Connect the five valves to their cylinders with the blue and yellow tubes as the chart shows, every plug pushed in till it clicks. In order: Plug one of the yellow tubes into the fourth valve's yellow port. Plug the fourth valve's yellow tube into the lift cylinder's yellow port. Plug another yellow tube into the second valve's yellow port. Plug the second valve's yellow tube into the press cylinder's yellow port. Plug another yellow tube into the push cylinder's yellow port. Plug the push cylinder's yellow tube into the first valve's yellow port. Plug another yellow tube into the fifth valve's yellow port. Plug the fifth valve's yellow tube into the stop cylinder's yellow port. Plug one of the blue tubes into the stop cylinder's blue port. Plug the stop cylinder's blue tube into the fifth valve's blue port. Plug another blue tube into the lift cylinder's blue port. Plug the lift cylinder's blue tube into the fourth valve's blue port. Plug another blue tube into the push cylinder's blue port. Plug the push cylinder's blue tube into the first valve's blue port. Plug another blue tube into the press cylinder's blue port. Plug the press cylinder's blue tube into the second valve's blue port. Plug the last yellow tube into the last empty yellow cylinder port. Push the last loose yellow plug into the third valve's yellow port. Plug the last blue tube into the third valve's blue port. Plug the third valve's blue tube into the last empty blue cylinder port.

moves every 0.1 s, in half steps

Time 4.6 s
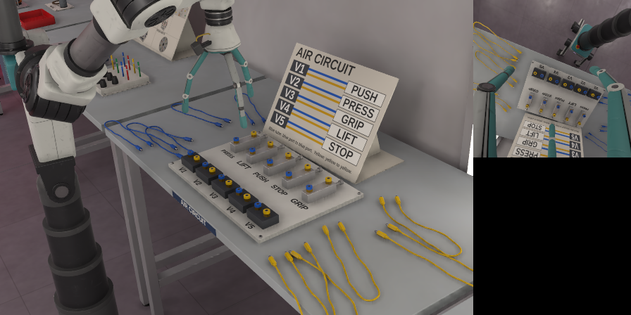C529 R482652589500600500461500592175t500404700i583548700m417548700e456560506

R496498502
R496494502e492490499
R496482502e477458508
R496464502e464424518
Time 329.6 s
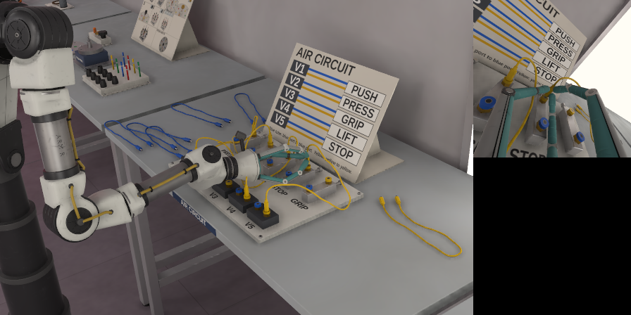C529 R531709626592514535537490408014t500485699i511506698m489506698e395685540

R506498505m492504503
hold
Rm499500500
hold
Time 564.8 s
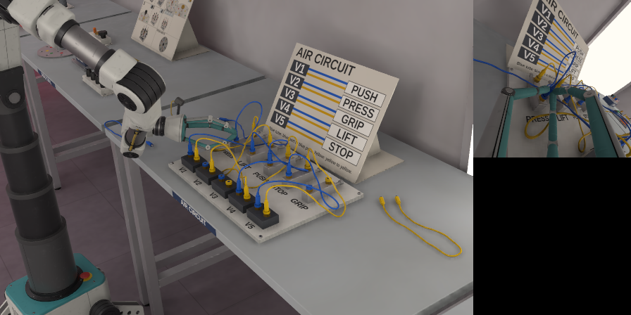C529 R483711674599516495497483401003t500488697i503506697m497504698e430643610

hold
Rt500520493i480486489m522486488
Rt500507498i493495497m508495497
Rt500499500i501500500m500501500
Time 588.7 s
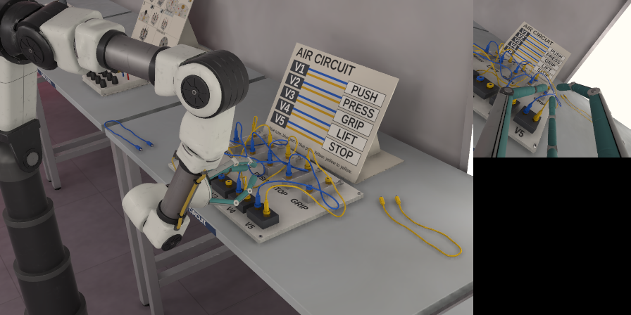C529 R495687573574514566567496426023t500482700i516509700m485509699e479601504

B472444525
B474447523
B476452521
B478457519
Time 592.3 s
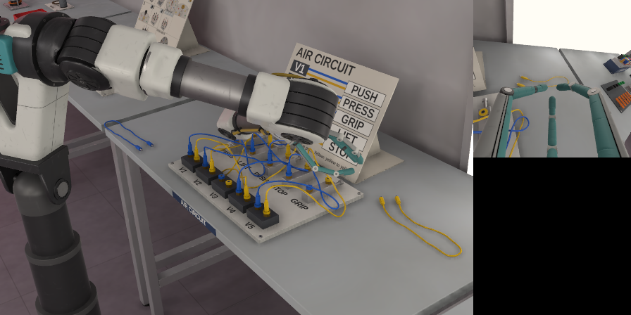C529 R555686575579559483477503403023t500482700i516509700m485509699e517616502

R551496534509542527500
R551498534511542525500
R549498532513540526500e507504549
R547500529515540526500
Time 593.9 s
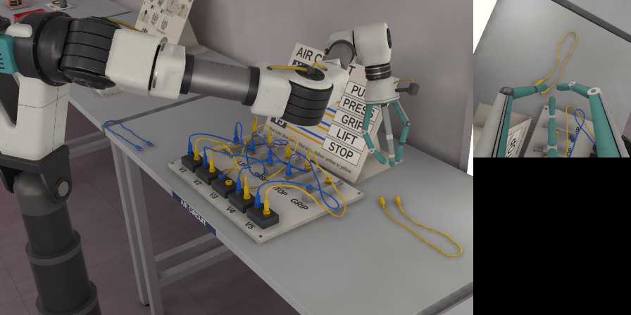C529 R580694590511597478408501461023t500482700i516509700m485509699e518621530

R521516506531536511500
R520518504531536509500
R516516502531536507500
R514516500531534507500
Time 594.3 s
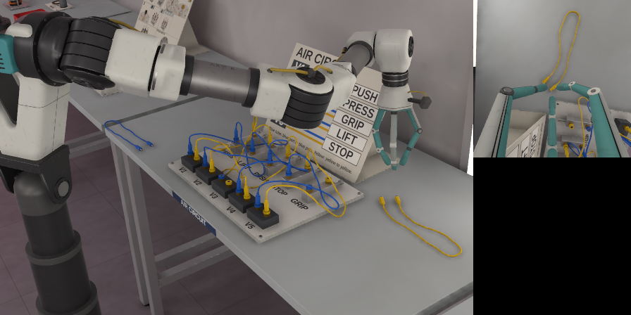C529 R583698592502600494402501481023t500482700i516509700m485509699e518621528

R510516499530532505500
R506514499526528503500
R504514498522524502500
R502510498518520502500
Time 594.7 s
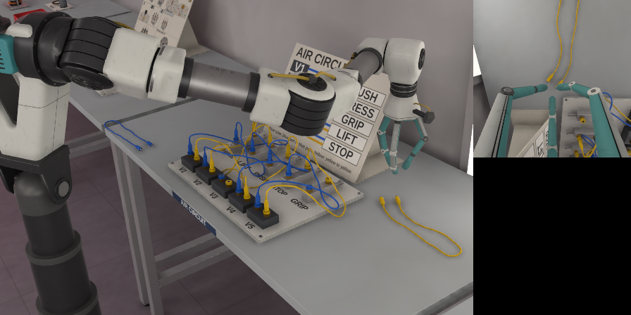C529 R585701593500600508400500497023t500482700i516509700m485509699e518622522

R500506498514514502500
R498504498512510501500
hold
R496498498504504500500
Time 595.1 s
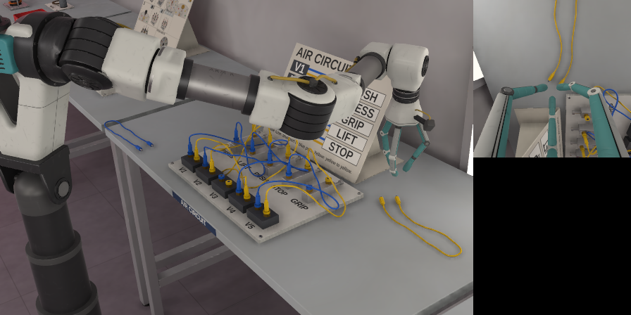C529 R585702593500599514400500502023t500482700i516509700m485509699e518622519

hold
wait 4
R494496497
hold
R494496497
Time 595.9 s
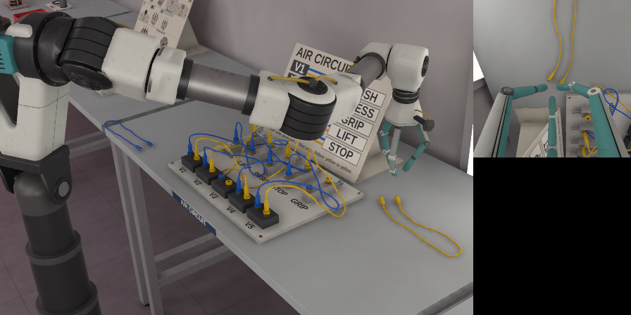C529 R585702593500599514400499503023t500482700i516509700m485509699e518622518

hold
hold
R496510498t500503500i497499500m502499500
R496526498t500504499i495497499m504497499
R498546498500502498500t500513496i484491494m515491495
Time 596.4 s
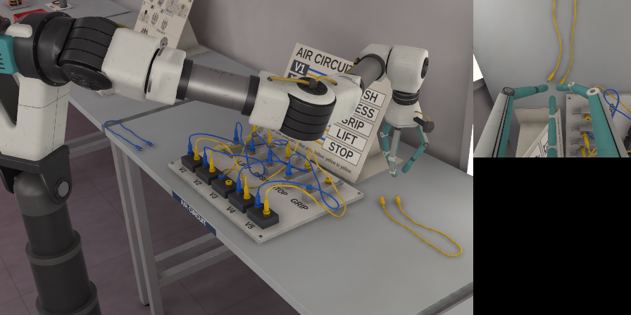C529 R585704593500599514400499503018t500484699i513508699m487508699e518622519

R498560500500504498500t500502499i497499499m502499499
R500568500t500497502i504502502m497502502
R498570500500504498500t500494502
R498566500t500498501
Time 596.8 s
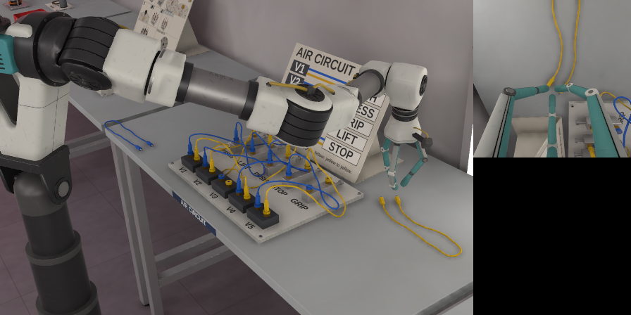C529 R585715593500599514400500505015t500486700i512506699m488507699e516627521

R498560498i501501500
R496550498
R496540500
R496528500
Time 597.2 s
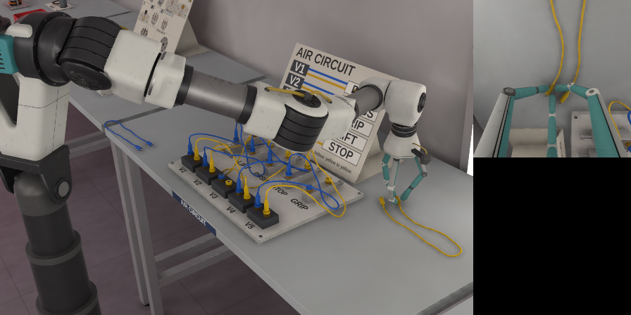C529 R585724593501599514400500505016t500485700i513507699m488507700e515631525

R496518500
R496508500
R496506500500500500500
hold
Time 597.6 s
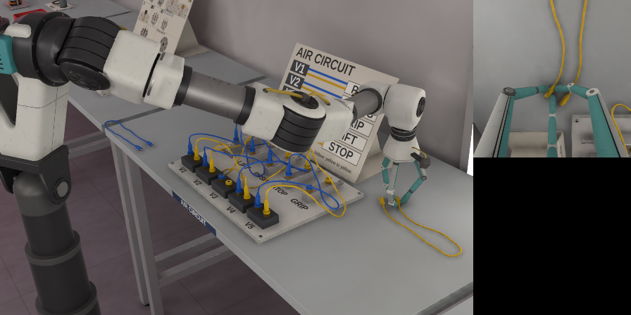C529 R585726593501599514400501506016t500485700i511507698m488508700e514632526

Rt500503500i500500502m500499500
Rt500505500i498498501
Rt500501500
Rt500502499i501499500m502498499
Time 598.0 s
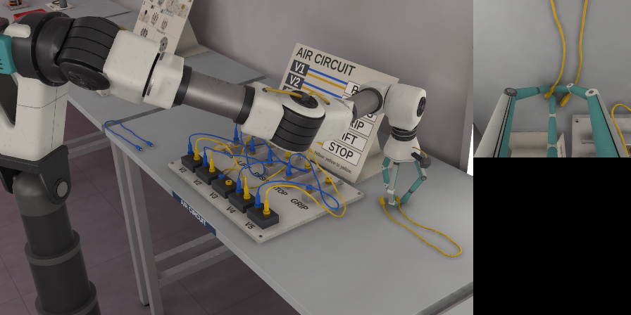C529 R586726593501599514400501506014t500487700i510507699m487508700e514632526

Rt500512496i489492496m515491494
Rt500522491i477486489m527483487
Rt500529487i468480483m533479482
Rt500529487i471480483m523480486
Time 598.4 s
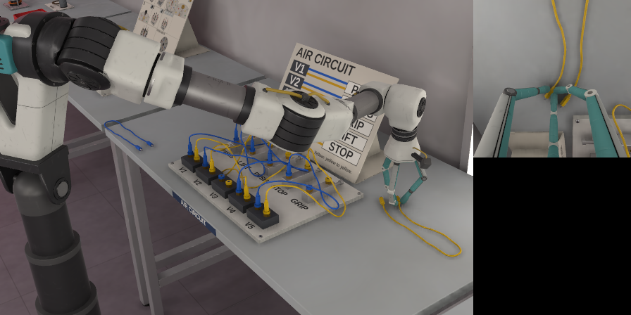C529 R586726593501599514400501506005t500489698i506506697m497507697e514632526

Ri472480484m521479487
Rt500527489i471481484m526480485
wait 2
R492490501
R492478501
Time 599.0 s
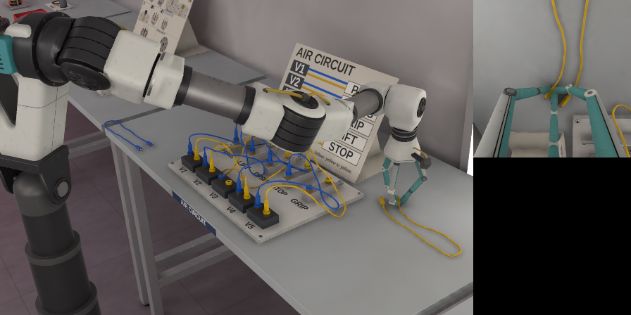C529 R586726593501599514400501506005t500489698i506506697m498507697e514632526

R494460499
R496444498t500520492i480486489m517484490e511474487
R496440498t500519493i481487491m516485491
R496444498
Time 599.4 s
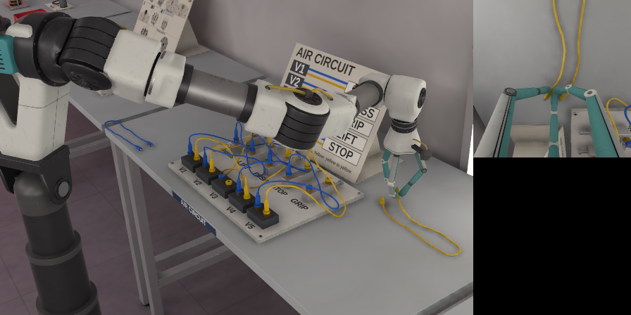C529 R585720593501599514400501506004t500490698i505505697m498507697e516628523

R496456500
R496468500
R494480499
hold
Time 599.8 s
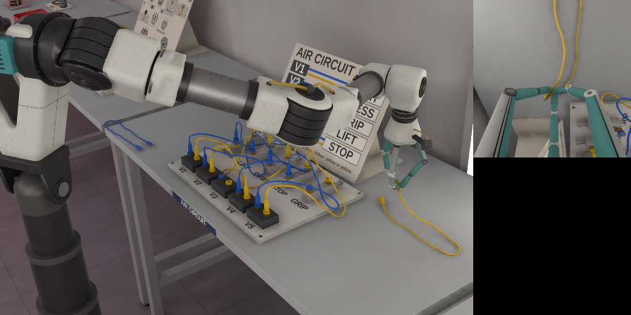C529 R585714593501599514400500506004t500490698i505505697m497507697e517626521

hold
hold
R496506498
R496516498
R496530498
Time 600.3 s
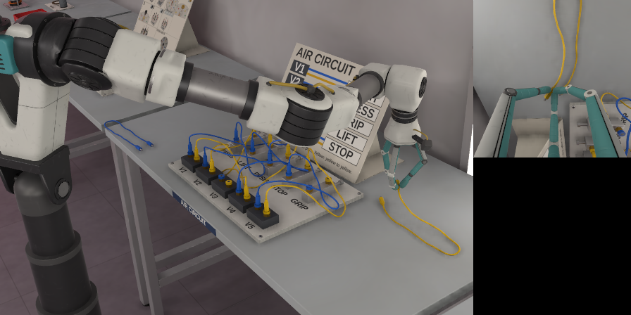C529 R585715593501599514400500506004t500490698i505505697m497507697e516626521

R496536500
R496538500
R496534500
R496528498
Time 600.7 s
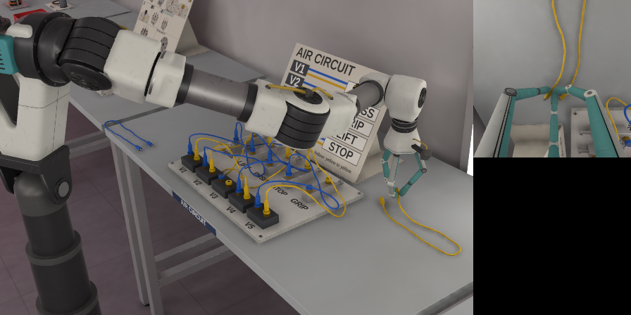C529 R585721593501599514400500506004t500490698i505506697m497507697e515629524

R496522498
R496516498
R496510498
R496506498
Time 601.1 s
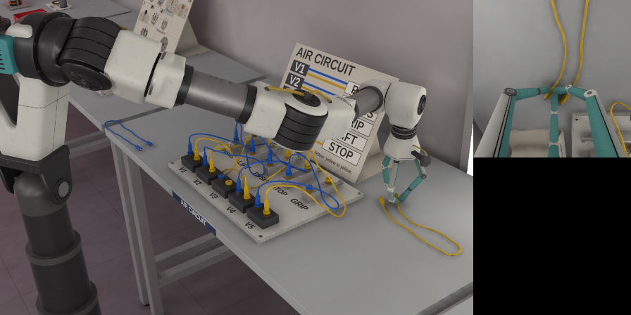C529 R585725593501599514400500506004t500490698i505506697m497507697e515631525

hold
hold
Rt500519493i480486490m518484490
Rt500518494i482487491m516485491
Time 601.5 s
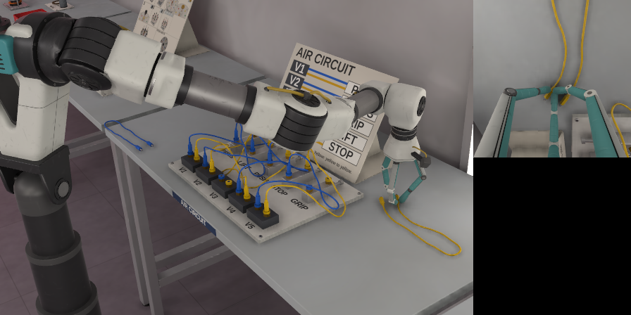C529 R585726593501599514400500506004t500490698i505506697m497507697e515631525

hold
Rt500509497i491493496m508492496
Rt500500499i500499500m500499500
Rt500499500i501500500m499500500
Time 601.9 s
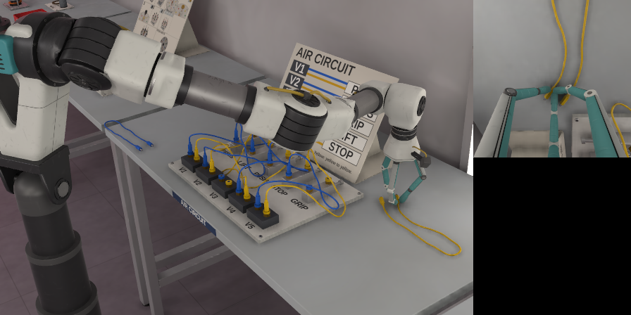C529 R585726593501599514400500506005t500490698i506506698m497508697e515631525

Rt500499500i501501500m499501500
Rt500499500i502501500m498501500
Rt500498500i502501500m498501500
Rt500490501i511505501m489504501
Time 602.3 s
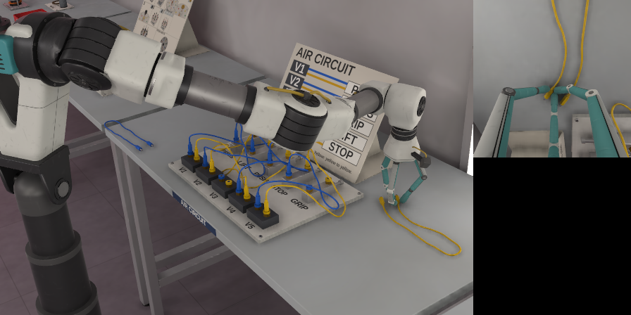C529 R585726593501599514400500506010t500487698i508507698m495509697e515631525

Rt500485501i514506501m487504501
Rt500491501i510504501m488503501
Ri507502501
R496492500i505501502m497500501
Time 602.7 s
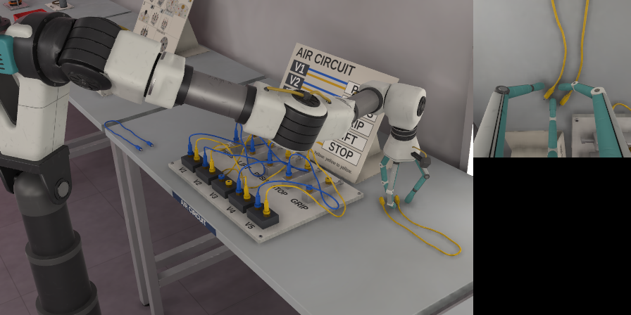C529 R585726593501599514400500506034t500475699i518512698m481513699e515631525

R496488500t500501500i505501502
R496478498i505501502
R496468498
R496454498i499500500
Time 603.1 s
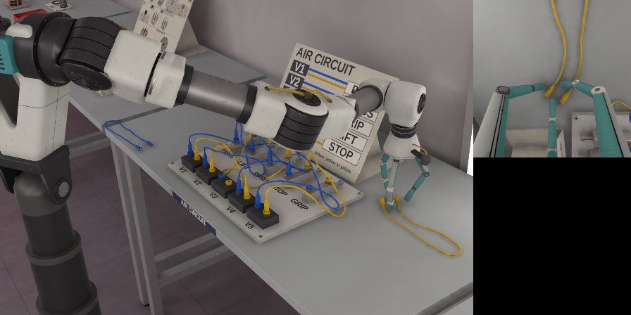C529 R585723593501599514400500505038t500476699i524513700m479513700e515630524

R496442498i498500499
R496434500
R496426500
R496426500i499500500
